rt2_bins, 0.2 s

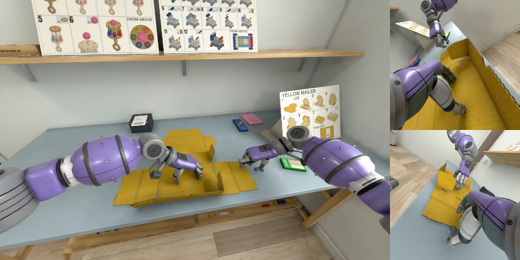R 521 -269 21, 4 21 -98, 15 96 21, 25, tips 17 19 106, 16 74 107, 6 44 75, -10 40 66. L 505 -10 17, 1 0 -100, -20 98 -1, 69, tips 15 -5 124, 21 -89 125, 4 -89 125, -12 -89 122. Base. Head -6 35. Camera 191 -8 479, 81 -8 -58, -10 -100 0

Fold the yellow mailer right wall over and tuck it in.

0 128 128 128 128 128 128 190 128 128 128 128 128 128 128 128 128 128 128 128 128 128 128 128 128 128 67 127 127 128 128 128 128 128 128 128 128 128 128 128 128 128 128 128
